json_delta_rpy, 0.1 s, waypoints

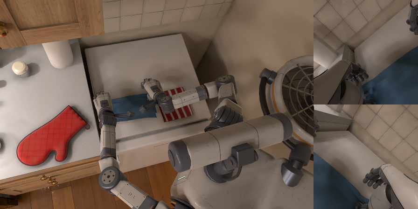R 396 -306 23, 19 -13 -97, 78 -59 22, 48, tips 15 16 124, 21 78 125, 4 78 125, -13 79 122, -28 81 109. L 526 -147 23, 15 -16 -98, -67 71 -22, 48, tips 15 -16 125, 21 -78 125, 4 -79 126, -13 -79 121, -28 -81 109. Camera 228 232 1252, 7 -38 -92, -86 -48 14

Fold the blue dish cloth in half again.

{"right": {"position": {"x": 2.7, "y": -1.1, "z": 0.1}, "rotation": {"roll": 0.4, "pitch": 0.6, "yaw": 0.0}, "thumb": {"thumb_x": 0.0, "thumb_y": 0.5, "thumb_z": 0.0}, "little": {"little_x": 0.0, "little_y": 0.2, "little_z": 0.0}}, "left": {"position": {"x": 0.2, "y": 0.4, "z": -2.4}, "rotation": {"roll": 0.4, "pitch": 0.3, "yaw": 0.0}, "thumb": {"thumb_x": 0.5, "thumb_y": 0.5, "thumb_z": -0.7}, "middle": {"middle_x": 0.0, "middle_y": -0.1, "middle_z": 0.0}, "ring": {"ring_x": 0.0, "ring_y": -0.1, "ring_z": 0.0}, "little": {"little_x": 0.2, "little_y": -0.3, "little_z": -0.2}}}
